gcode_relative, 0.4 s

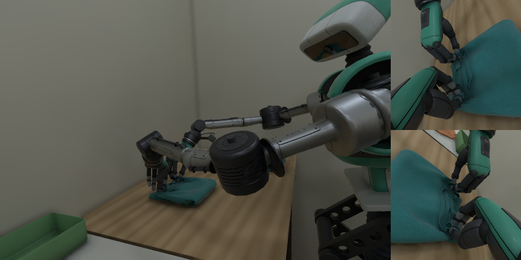R 649 -35 835, 12 1 -99, 40 92 6, 0, tips 16 42 122, 21 58 125, 4 57 125, -13 53 122, -27 55 109. L 652 93 835, 13 -1 -99, -33 94 -5, 0, tips 16 -44 121, 21 -58 124, 4 -57 124, -13 -54 121, -28 -57 109. Base. Camera 205 773 1160, 40 -90 -15, -92 -40 -6

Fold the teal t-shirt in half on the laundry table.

T1 G91 G1 X9.3 Y-0.4 Z-1.4 A0.0 B0.0 C-0.7 S0.0
T2 G91 G1 X9.3 Y-0.2 Z-2.0 A0.5 B0.1 C0.5 S0.0
